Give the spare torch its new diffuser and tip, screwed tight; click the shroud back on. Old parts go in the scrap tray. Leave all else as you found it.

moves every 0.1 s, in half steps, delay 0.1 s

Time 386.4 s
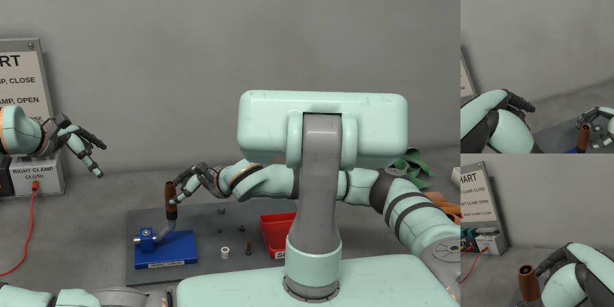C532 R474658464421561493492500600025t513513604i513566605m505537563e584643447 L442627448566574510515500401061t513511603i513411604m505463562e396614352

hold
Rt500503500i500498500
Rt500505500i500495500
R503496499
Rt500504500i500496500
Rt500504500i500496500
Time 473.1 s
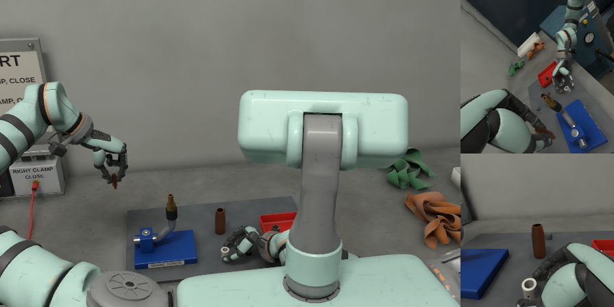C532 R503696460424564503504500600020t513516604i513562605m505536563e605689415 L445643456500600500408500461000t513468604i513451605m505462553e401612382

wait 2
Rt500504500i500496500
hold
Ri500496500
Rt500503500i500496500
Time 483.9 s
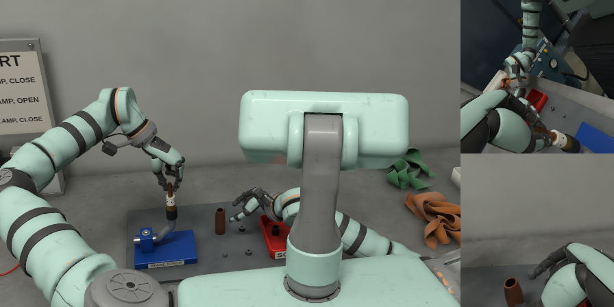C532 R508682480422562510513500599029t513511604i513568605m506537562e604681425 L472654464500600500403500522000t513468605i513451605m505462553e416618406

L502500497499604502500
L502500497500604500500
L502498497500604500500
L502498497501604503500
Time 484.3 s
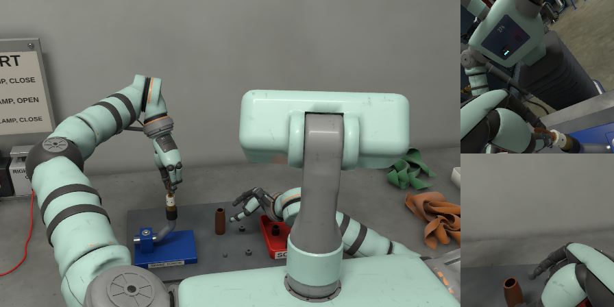C532 R508682480422562510513500599029t513511604i513568605m506537562e604681425 L473654464501600500439501580000t513468605i513451605m505462553e433611418

L502498497501604503500
L500498496501604503500
L499498497501604503500
L499498497501604503500
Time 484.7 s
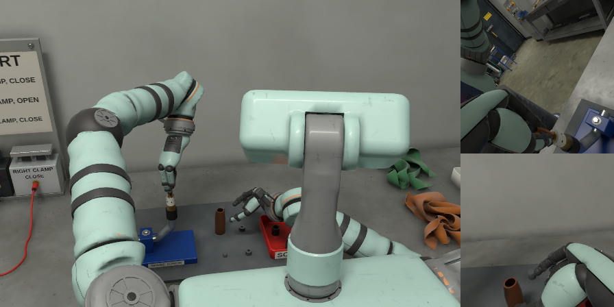C532 R508682480422562510513500599029t513511604i513568605m506537562e604681425 L473654464501600500524500597000t513468605i513451605m505462553e449599422

L499498497499604502500
L499498497499604502500
L498498499500602500500
L498498499500602500500
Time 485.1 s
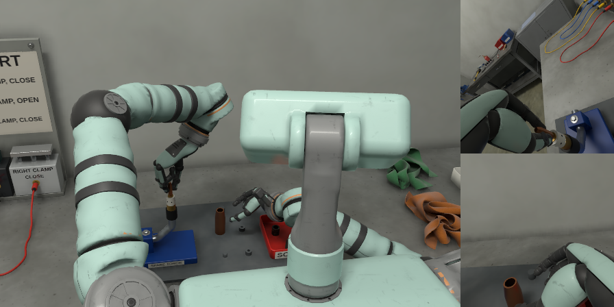C532 R508682479422562510513500599029t513511604i513568605m506537562e604681425 L473654464500600500581500558000t513468605i513451605m505462553e454590419

L498498499500602500500e458480473
L498498499501600498500
L498498499501600498500
L498498499500602500500
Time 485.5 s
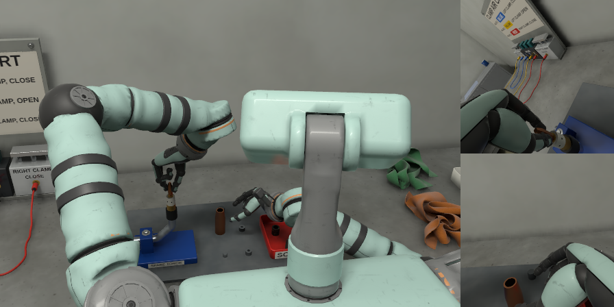C532 R508682479422562510513500599029t513511604i513568605m506537562e604681425 L473654464500600500596500473000t512468605i513451605m505462553e445584412

L498498499500602500500
L500498500501600498500
L500498500499600497500
L498498499498602499500
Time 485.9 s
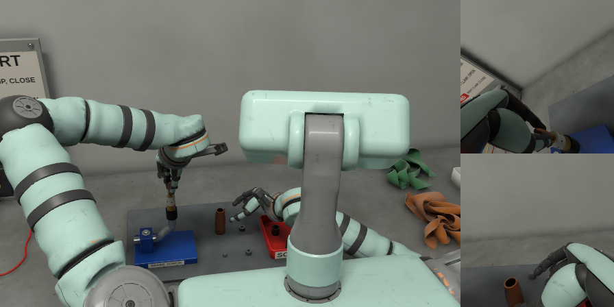C532 R508682479422562510513500599029t513511604i513568605m506537562e604681425 L473654464499600500548500412000t512469605i513452605m505462553e429585403

L500498500501594498500
L500498500501558498500
hold
hold
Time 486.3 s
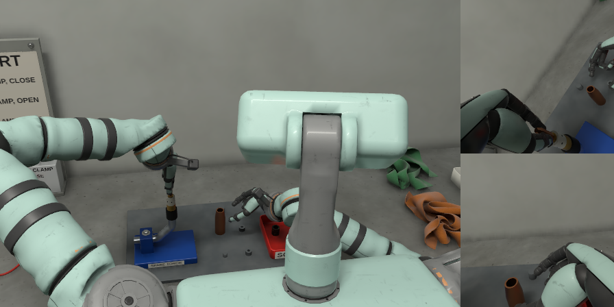C532 R508682479422562510513500599029t513511604i513568605m506537562e604681425 L473654464499600501494501400000t513469605i513452605m505462553e416591394

hold
Lt500493497i501506498
Lt500498499i500502499
Lt500501500i500499500
Lt500501500i500498500
Lt501501500i500498500
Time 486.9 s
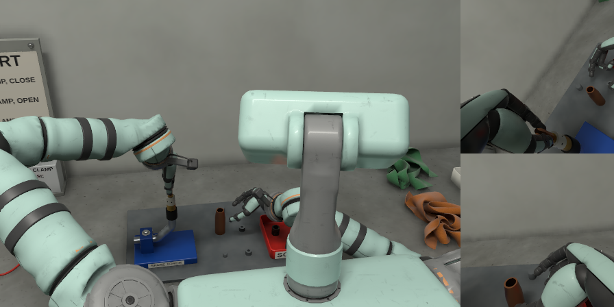C532 R508682480422562510513500599029t513511604i513568605m506537562e604681425 L473654464500600500495500400001t513471605i513451605m505462553e416591393

Lt500502500i499497500
Lt500507500i499494500m500500501
Lt500510499i500491500m500500502
Lt500508499i500494500m500501506
Lt500504500m500501504
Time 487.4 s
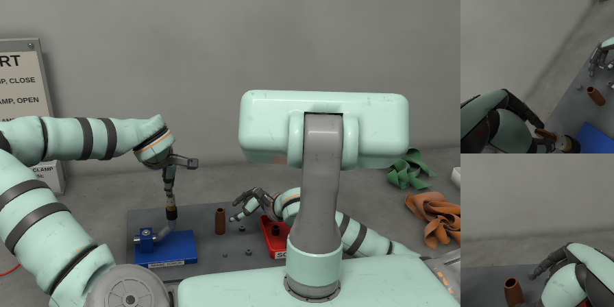C532 R508682480422562510513500599029t513511604i513568605m506537562e604681425 L473654464500600500495500400010t513477605i513445605m505462553e416591393

L502496497500494500500t500501500i500499500m500501506
L502498497500456500500m500500502
L501498498500416500500m500500502
L503496499500398500500m500500502
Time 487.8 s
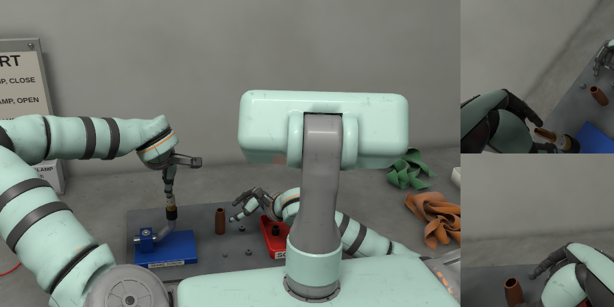C532 R508682479422562510513500599029t513511604i513568605m506537562e604681425 L473654464500600500509500400015t513481604i513442605m505464559e418590395

L504496498500394500500
L503496499501394503500m500500502
L501496498501396503500
L499496497501396503500
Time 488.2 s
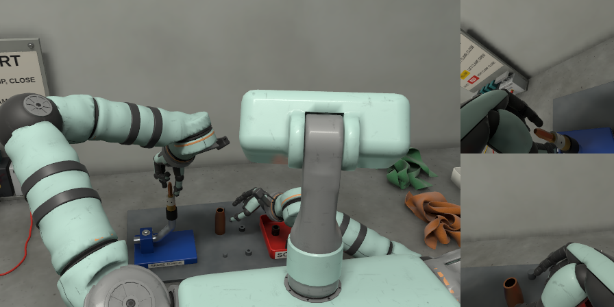C532 R508682480422562510513500599029t513511604i513568605m506537562e604681425 L473654464501600500578499437015t513480604i513441605m505464561e434585406

L499496497499394502500
L502496497499394502500
L502498497501394503500
L501498498502396501500
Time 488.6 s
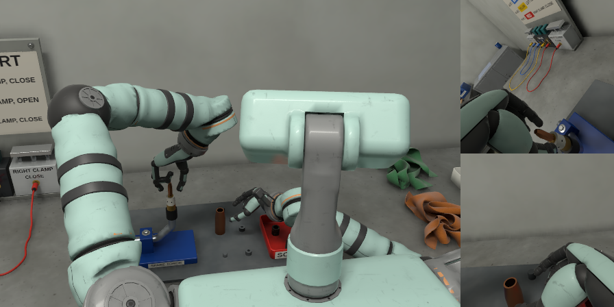C532 R508682480422562510513500599029t513511604i513568605m506537562e604681425 L473654464500600500599500513015t513480604i513441605m505464562e449586415

L499498497500398500500
L498498496500398500500
L498498496500398500500
L499498497500398500500e476550515
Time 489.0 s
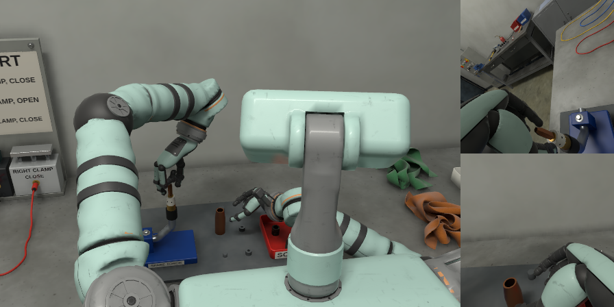C532 R508682480422562510513500599029t513511604i513568605m506537562e604681425 L473654464500600500559500581015t513480604i513441605m505464562e454593420

L499498497500398500500
L498500496500396500500
L498500496501396498500
L498500496503398499500
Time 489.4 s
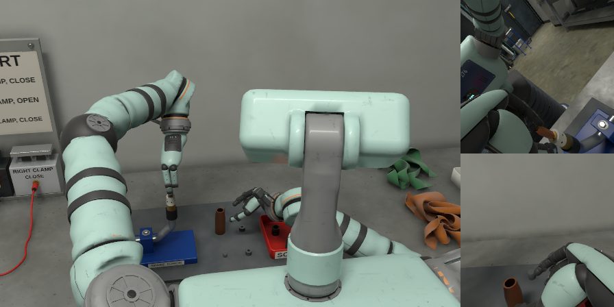C532 R508682480422562510513500599029t513511604i513568605m506537562e604681424 L473654464500600500493500600015t513480604i513441605m505464562e445603421

L499498494501396498500
L500496496501396498500
L501496498503396499500
L501496498503396499500
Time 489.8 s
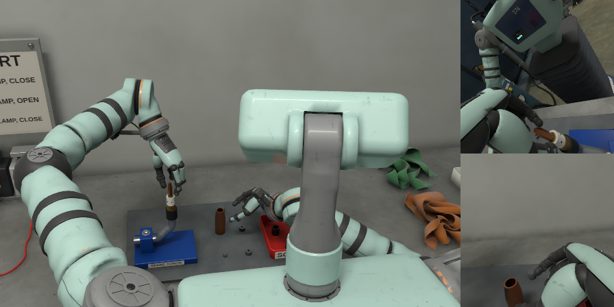C532 R508682480422562510513500599029t513511604i513568605m506537562e604681424 L473654464499600499418500557015t513480604i513441605m505464562e426615414

L502496497504396498500
L502496497504396498500
L502494497504402498500
L504494498504440498500
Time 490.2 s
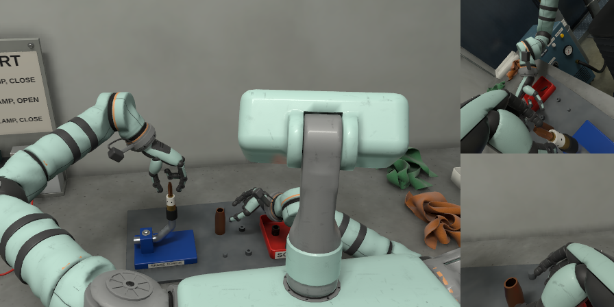C532 R508682480422562510513500599029t513511604i513568605m506537562e604681424 L472654464499600499401499489015t513481604i513441605m505464562e411621401

hold
hold
hold
Lt500497500i500501500
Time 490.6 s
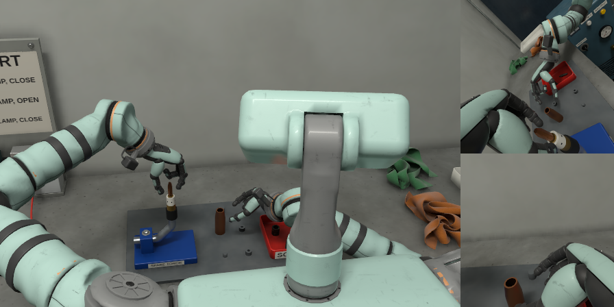C532 R508682480422562510513500599029t513511604i513568605m506537562e604681425 L473654464500600500411500454015t513481604i513441605m505464562e409620397

Lt500495500i500503500
L501496498
Lt500496500i500503500
Lt500496500i500504500
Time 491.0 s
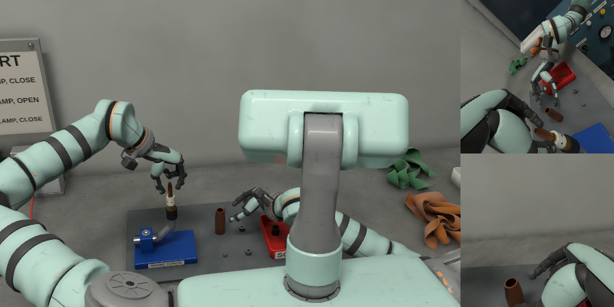C532 R508682479422562510513500599029t513511604i513568605m506537562e604681425 L473654464500600500411500455010t513477604i513443605m505464562e408620397

L501498498t500496500
Lt500496500i500504500
Lt500496500i500504500
Lt500496500i500504500
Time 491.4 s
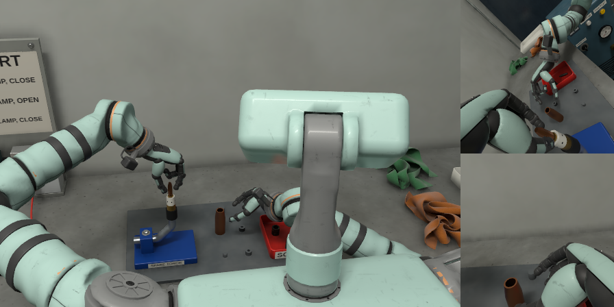C532 R508682480422562510513500599029t513511604i513568605m506537562e604681424 L473654464500600500411500455005t513473604i513447605m505464562e408620397

Lt499496500i500504500
Lt500501500i501504500
Lt500499500i500501500
Lt501494498i501504498
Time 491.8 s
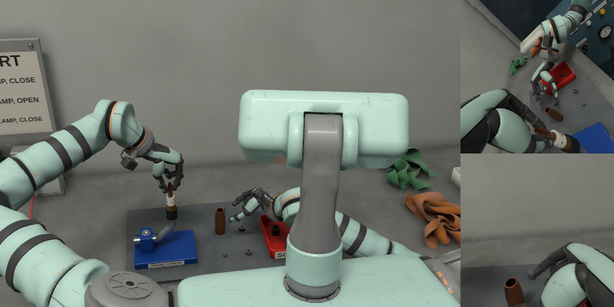C532 R508682480422562510513500599029t513511604i513568605m506537562e604681424 L473654464500600500411500455001t513471605i514451606m505464562e408620397

Lt501489497i501507497m500500497
L501496498500506500500i501507497
L502496497500544500500
L502498497500584500500i501507498m500500497
L503498499500600500500t500493497i501508497
